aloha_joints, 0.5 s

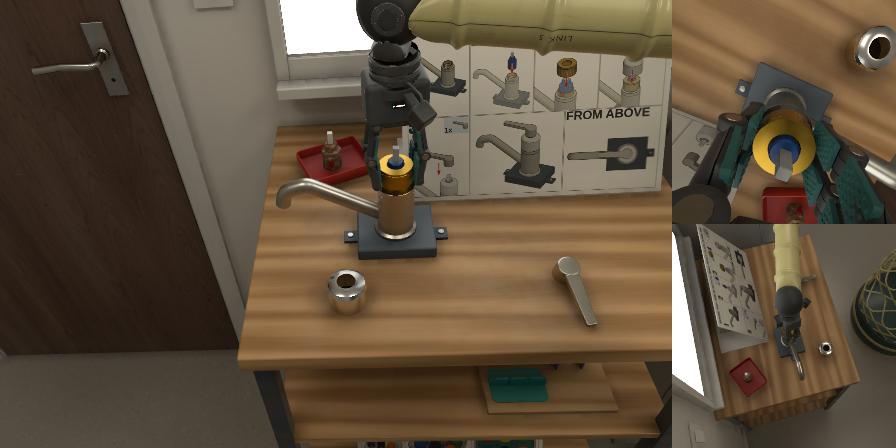R joints 107 26 82 83 105 92 -110, 829 -38 978, -1 0 -100, 23 97 -1, 47. Torso joints 505. Camera 272 209 1450, 70 -19 -69, -33 -94 -7
[1.861, 0.451, 1.438, 1.448, 1.834, 1.609, -1.922, 0.42, 0.505]

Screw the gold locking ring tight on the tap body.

[1.909, 0.443, 1.361, 1.449, 1.885, 1.559, -0.926, 0.34, 0.506]
